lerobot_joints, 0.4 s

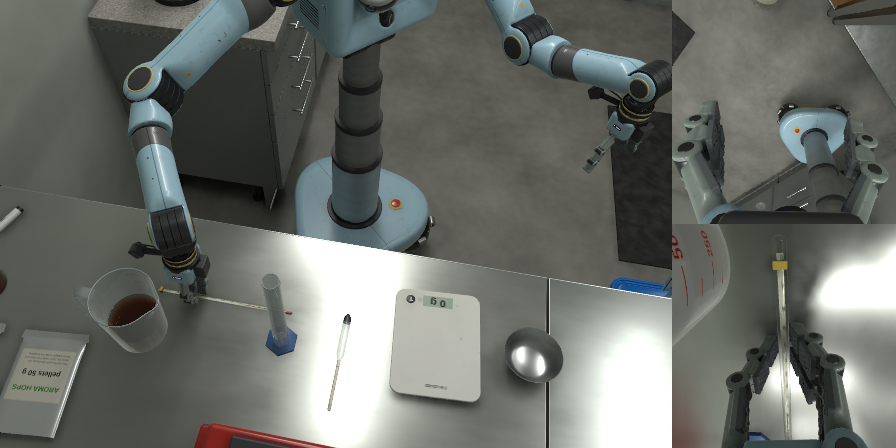R joints 4 69 74 67 -85 -60, 369 -678 10, 3 -4 -100, -71 71 -5, 11. L joints 53 0 63 0 -115 0, 614 241 78, 0 0 -100, 0 -100 0, 104. Torso joints 489. Camera 999 -750 1120, -46 31 -83, 56 83 0
{"right_j1.pos": 4.1, "right_j2.pos": 68.6, "right_j3.pos": 74.0, "right_j4.pos": 67.0, "right_j5.pos": -84.5, "right_j6.pos": -59.7, "right_grip.pos": 11, "left_j1.pos": 52.8, "left_j2.pos": 0.0, "left_j3.pos": 63.5, "left_j4.pos": 0.0, "left_j5.pos": -115.0, "left_j6.pos": 0.0, "left_grip.pos": 100, "t1.pos": 489.2}

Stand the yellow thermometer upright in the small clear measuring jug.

{"right_j1.pos": 3.8, "right_j2.pos": 69.3, "right_j3.pos": 74.6, "right_j4.pos": 67.7, "right_j5.pos": -84.6, "right_j6.pos": -59.3, "right_grip.pos": 0, "left_j1.pos": 52.8, "left_j2.pos": 0.0, "left_j3.pos": 63.5, "left_j4.pos": 0.0, "left_j5.pos": -115.0, "left_j6.pos": 0.0, "left_grip.pos": 100, "t1.pos": 489.1}
